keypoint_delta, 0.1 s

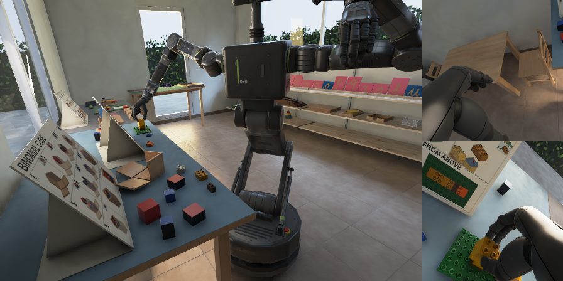R -471 320 1354, -1 100 -4, -89 -2 -45, 25, tips 14 27 124, 23 67 125, 6 67 125, -10 43 56, -22 42 51. L 352 18 611, 0 100 0, 46 0 89, 96, tips 15 12 123, 21 -106 124, 4 -106 125, -13 -107 122, -28 -104 102. Base. Camera 1146, -2 34 94, 100 6 0

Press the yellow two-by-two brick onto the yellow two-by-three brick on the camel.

R500510500488499495514500508t504535485i498483495m499481492r500499500l500500500 L500500500501500499501500499 B500500500
